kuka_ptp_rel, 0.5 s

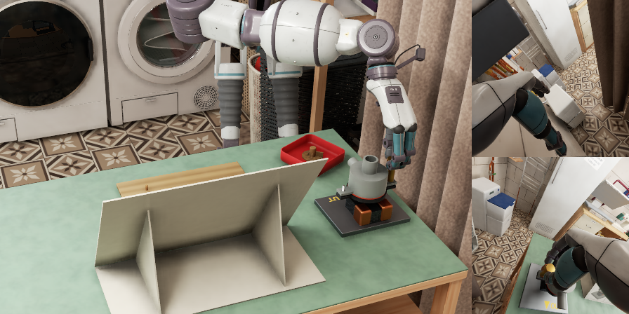R joints 91 9 -78 74 39 -76 63, 849 157 139, -1 1 -100, 100 4 -1, 16, tips 20 40 152, 34 76 154, 9 77 154. L joints 34 46 37 87 49 -95 -27, 572 775 199, 0 0 -100, -100 0 0, 119, tips 21 13 152, 30 -130 154, 6 -130 154. Torso joints 515. Camera 2231 -368 1035, -84 11 -53, 12 99 2

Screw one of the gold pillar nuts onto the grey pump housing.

R: PTP_REL {A1 0.04, A2 -3.53, A3 0.01, A4 -3.26, A5 -3.39, A6 -8.98, A7 13.23}
R: GRIP(1.8)
L: PTP_REL {A1 -0.12, A2 -0.06, A3 0.02, A4 0.08, A5 -0.05, A6 0.00, A7 0.01}
